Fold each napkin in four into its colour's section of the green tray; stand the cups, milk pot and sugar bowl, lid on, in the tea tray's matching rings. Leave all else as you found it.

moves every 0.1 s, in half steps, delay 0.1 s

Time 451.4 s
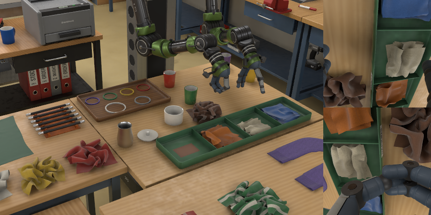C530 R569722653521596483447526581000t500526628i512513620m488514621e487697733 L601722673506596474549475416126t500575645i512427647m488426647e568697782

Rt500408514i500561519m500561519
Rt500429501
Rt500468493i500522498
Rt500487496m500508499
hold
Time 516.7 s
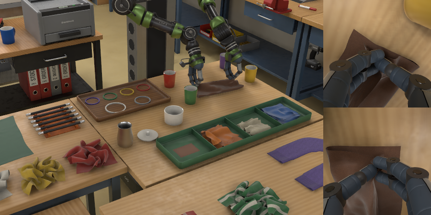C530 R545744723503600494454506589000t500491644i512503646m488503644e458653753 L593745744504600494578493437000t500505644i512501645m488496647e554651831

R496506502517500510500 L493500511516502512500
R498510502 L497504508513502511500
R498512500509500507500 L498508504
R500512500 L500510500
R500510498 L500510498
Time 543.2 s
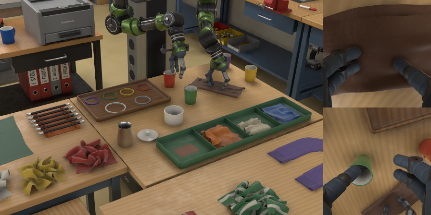C530 R521717699500600500464499593046t500468645i512531647m488531647e449683765 L572749730500600500576500435046t500532645i512469646m488469646e562684826

L500504502498542500500
L500504502500540500500
L502504502500536498500
L502504502500530498500
L502504502500522500500
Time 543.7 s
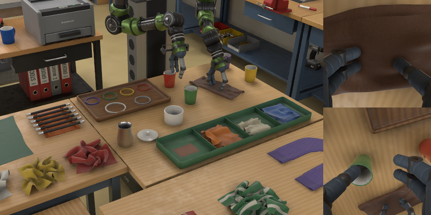C530 R521717699500600500464499593046t500468645i512531647m488531647e449683765 L572749729500600500557500418046t500532645i512469647m488469647e561683829

L500504502498514500500
Li500501500
hold
hold
hold
R509500505498496498500 L502492504m500498500
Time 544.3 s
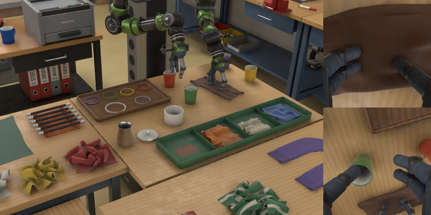C530 R521717699500600500464499593046t500468645i512531647m488531647e449683765 L572749729500600500550500413046t500532646i512469647m488469647e561683831

R519502510498492498500 L504482504
R535504520500488498500 L507474505500498500500
R547508527500484498500 L507472507500496500500m500501500
R563512537502482496500 L511476511498494502500m500501500
R573516542502480496500 L514482514498490504500i500499500
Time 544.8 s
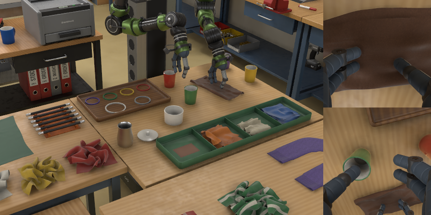C530 R526718701500600500459500591046t500468645i512531647m488531647e449683764 L573746730500600500551500414046t500532646i512470647m488468647e560683831

R578520547503478494500 L516486518496490504500
R580522547503478494500 L516490520496488504500
R578524547503478494500 L516494518496488504500
R576528547504480496500 L514496518498488504500
R574534546504482496500 L512498517498488502500
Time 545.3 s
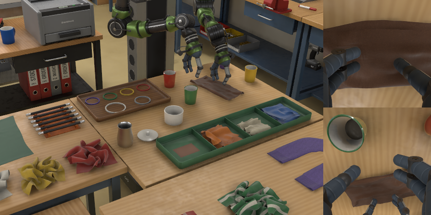C530 R541722709503600501446501584046t500468645i512531647m488531647e453684758 L576743733497600497557500418046t500532646i512469647m488469647e559682835

R574542546504484496500 L510500515498490502500
R572550544502486496500 L510502513498490500500
R570556544502488496500 L509504511498488500500
R563562539502488498500 L507504511500488500500
R554568534502490498500 L505508509500488502500
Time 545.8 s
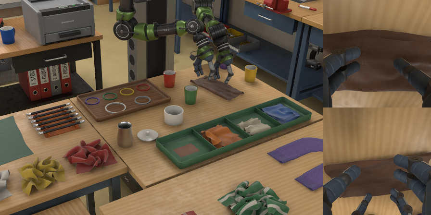C530 R556731718505600503437501578046t500468645i512531647m488531647e460685754 L578743736496600496563500422046t500532646i512469647m488469647e557681837

R541568527502492498500 L503512506
R529566521502494498500 L500518504500494500500
R518554514 L498520502
R507544509 L498520502
R503526506 L498514500
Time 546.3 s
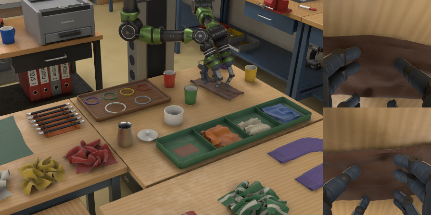C530 R564744723506600505433500574046t500468645i512531647m488531647e465685752 L579746737495600496567500426046t500532646i512469647m488469647e557681837

R500514502
hold
hold
hold
hold
hold
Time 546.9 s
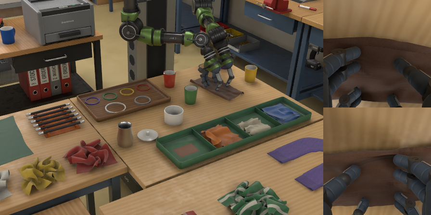C530 R565747724506600505433500574046t500468645i512531646m488531647e466685752 L579748737496600496567500426046t500532646i512469647m488469647e557681837

hold
hold
hold
R498502500 L498500500
R500504500 L498500498
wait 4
R498500502 L498500502
R498502502 L498504502
R498506502 L498506502
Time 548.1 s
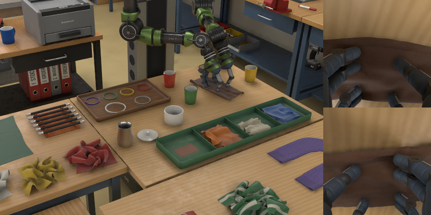C530 R565748724506600505433500574046t500468645i512531646m488531647e466685752 L579748736496600496567500426046t500532646i512469647m488469647e557681837

R498508502 L498508500
R500508502 L498510500
R500508500 L498512500
hold
Ri500501501 Li500500501
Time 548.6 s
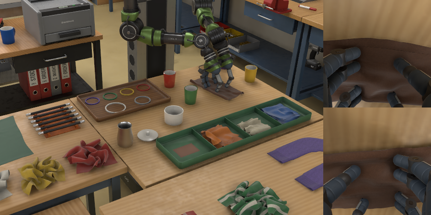C530 R565749724506600505433500574046t500468645i512531646m488531647e466685752 L579749736496600496567500426046t500532646i512469646m488469647e557681836

L498508500
Lt500499500
Li500500502
hold
Ri500501502
R498506500 L500508500498500500500i500499502
hold
R498506500
hold
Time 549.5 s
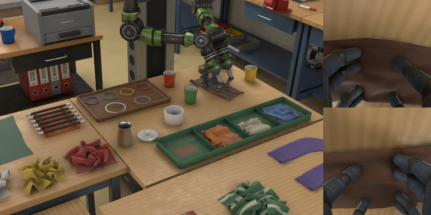C530 R565749724506600505433500574046t500468645i512531646m488531647e466685752 L579749737495600496567500426045t500532646i512470646m488469647e557681836

Rt500505500i500495501m500495500 Lt500495500i500504501m500505500
Ri500495500 L500506500
Rt500505500m500495500 Lt500495500i500505500m500505500
Rt500505500i500495500m500495500 Lt500495500i500499500m500505500
R500504498t500505500m500495500 Lt500495500i500499500m500505500
Rt500505500i500496500m500495500 Lt500495500m500505500
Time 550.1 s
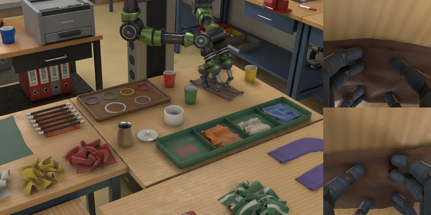C530 R565749724505600505433500574037t500473645i512528646m488526647e466685752 L579749737495600496567500426037t500527646i512471646m488474647e557681836

Rt500505500i500496500m500495500 Lt500495500m500505500
R498506500t500505500i500496501m500495500 Lt500495500i500499501m500505500
Rt500505500m500495500 L498508500t500495500m500505500
Rt500505500i500496501m500495500 Lt500495500m500505500
Rt500505500i500496500m500495500 Lt500495500m500505500
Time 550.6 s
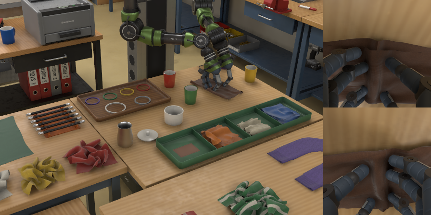C530 R565749724506600505433500574023t500481645i512524646m488518647e466685752 L579749736495600496567500426027t500520646i512470646m488481647e557681836

R500506498t500505500i500496500m500495500 Lt500495500m500505500
Rt500505500i500496500m500495500 Lt500495500m500505500
Rt500505500m500495500 L500506502t500495500m500506500
Rt500505500i500497501m500495500 Lt500495500m500506500
Rt500505500i500497501m500494500 Lt500495500m500506500
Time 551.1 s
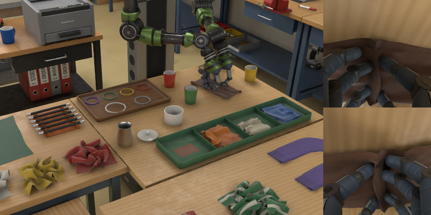C530 R565749724506600505433500574011t500488645i512520646m488512647e466685752 L579749736495600496567500426017t500513646i512470646m488487647e557681836

R498504500t500505500i500497501m500494500 Lt500495500m500507499
Rt500505500i500497501m500494500 Lt500495500m500507499
Rt500505500i500496501m500493499 Lt500495500m500507499
Rt500506500m500492499 Lt500494500m500502499
Rt500501499i500495500m500496498 Lt500497499i500499501m500503499
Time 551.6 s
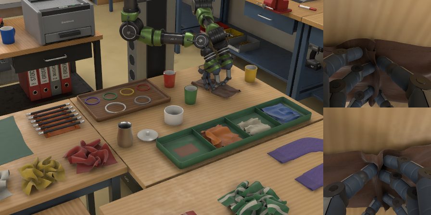C530 R565749724506600505433500574002t500492646i512516647m488507648e466685752 L579749736495600495567500426009t500507646i512472646m488491648e557681836

Ri500494500 Lt500494497i500504500m500507497
R498506500i500494500 Lt500489494i500509499m500513495
R498504500i500494500 L498506502t500484491i500513497m500517493
Rt500505498i500498499m500495498 Lt500483490i500512497m500518492
R500502498t500511495i500495497m500490496 L500504500500500500500
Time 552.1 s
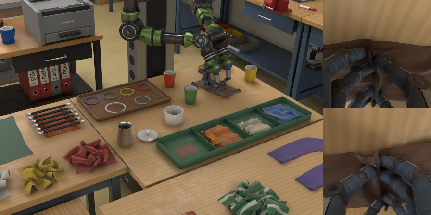C530 R565749724506600505433500574000t500491646i512511647m488507648e466685752 L579749736495600495567500426002t500504645i512478645m488491647e557681836

Rt500517491i500491495m500486493 Lt500485492
Rt500519490i500488494m500484492
Ri500489495 Li500501500
Lt500485492
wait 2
R498496500 L500498502
R498492500 L500492502
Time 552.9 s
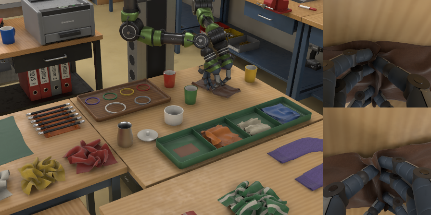C530 R565749724506600505433500574000t500493645i512510645m488507647e466685752 L579749736495600495567500426000t500502644i512485643m488491647e557681836

R498482500500498500500 L500482502500498500500
R498474500 L500474502m500519492
R498468500 L500466502
R498466502 L500464502
R498464502 L500464500i500501500
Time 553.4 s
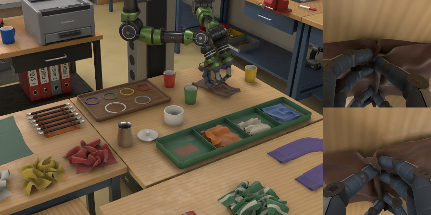C530 R565745724506600505432500574000t500493645i512509645m488507647e465685752 L579745736495600495568500426000t500501644i512485643m488490648e557681837

R498464500 L500464500
R498464500 L500464500502502500500t500486493
R500464498500502500500 L500464500
R500468500 L500470500
R500474498 L500476500m500521491
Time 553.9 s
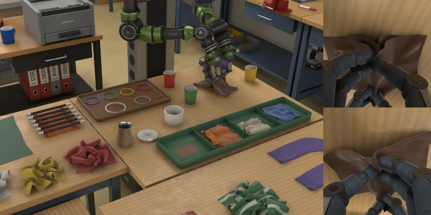C530 R565738724506600505433500574000t500493645i512509645m488507647e465685752 L579738736495600496567500426000t500500644i512485644m488490648e557681837

Lt500486492i500502499
R498492500
hold
Li500502500
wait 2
R498488500 L500488500
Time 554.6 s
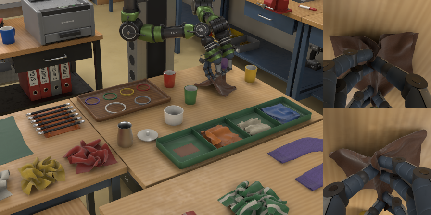C530 R565735724506600505433500574000t500493645i512509645m488507647e466685752 L579735736495600496567501426000t500500644i512486644m488490649e557681837

R500476498 L500476498498502498500
R501458494498502498500 L501458494
R501444490498504498500 L503444492498504498500
R502430486498506498500 L506430485498506498500
R504422481498506498500 L508422479498506496500
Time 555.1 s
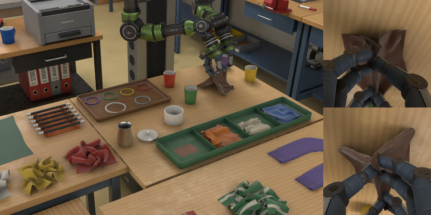C530 R566729722507600504434501575000t500494645i512509645m488507647e466685752 L579729735495600495566499425000t500500644i512486644m488490649e557681836

R505420477496506496500 L509418473496506496500
R505422471496508496500 L508422469496506496500
R504424465493508495500 L508424463493508495500
R503428459491508495500 L507428457493508495500
R500432452491508493500 L504430447491508493500
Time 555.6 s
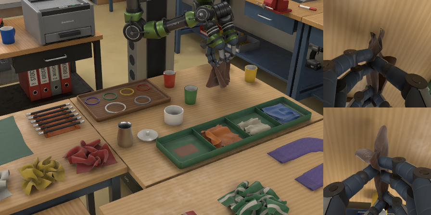C530 R567714717510600501438505578000t500494645i512509645m488507647e471685751 L581714728498600492562495422000t500500644i512486644m488490649e558683829

R497434442491510493500 L503434439491508493500
R496436434489510493500 L500438432491508493500
R494442430489510493500 L499442426489508491500
R496448428489510493500 L499448424489508491500
R495452426489510493500 L499452424489506491500
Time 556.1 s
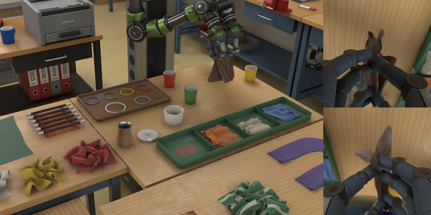C530 R567701704514599494443513581000t500494645i512509645m488507647e475685749 L582701715502599485558487419000t500500644i512486644m488490649e560685816

R495458426489508493500 L499458424489506493500
R495462426487506491500 L499462424489506493500
R495466424487506491500 L499466422487504491500
R497468422487506491500 L499470420487504491500
R497472420487506491500 L498472418487504491500
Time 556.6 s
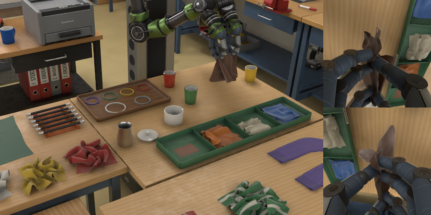C530 R567694691519597487448521583000t500494645i512509645m488507647e479685746 L582694701506598479554479418000t500500644i512486644m488490649e562685802

R496474418487506491500 L500476415487504491500
R497480422487506493500 L501480419487504491500
R496484428489506493500 L500484428487504493500
R497488442489504495500 L499490442489504495500
R497492456491504495500 L499492456
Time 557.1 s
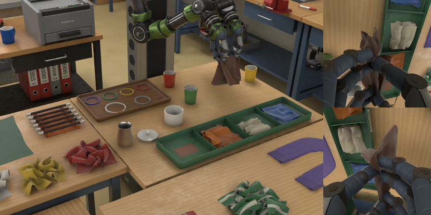C530 R567689673523595478453531583000t500494645i512509645m488507647e482684742 L582689683511595470550469419000t500500644i512486644m488490649e562684790

R497494474 L499496474
L499498488498500498500
L500500498
hold
hold
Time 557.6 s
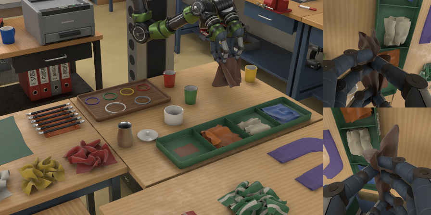C530 R566688669525594475454534582000t500494645i512509645m488507647e483684741 L582688678512594468549466420000t500500644i512486644m488490649e563683787

hold
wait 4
B500498500
B500490500
B500478500
B500465500
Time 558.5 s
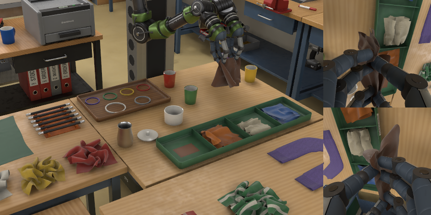C530 R566688668524594474454534582000t500494645i512509645m488507647e481684740 L582688678511594467549466420000t500500644i512486644m488490649e561683786

R487500495 B500455499
B499446499
B499441499
B499439499
B500440499
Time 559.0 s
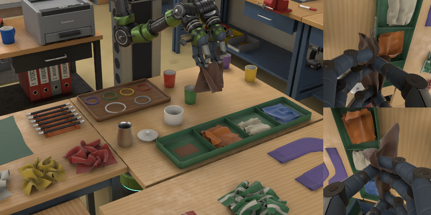C530 R543688655525594474455534582000t500494645i512509645m488507647e460684727 L559689664512594468549466419000t500500644i512486644m488490649e540683773

B500444499
B500451499
B500460499
B500472500
B500485500
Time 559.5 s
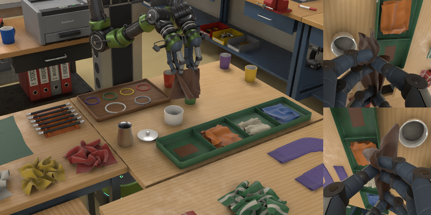C530 R518689640525594475455534583000t500494645i512509645m488507647e436684713 L534689649512594468548466419000t500500644i512486644m488490649e516683758

hold
hold
hold
hold
hold
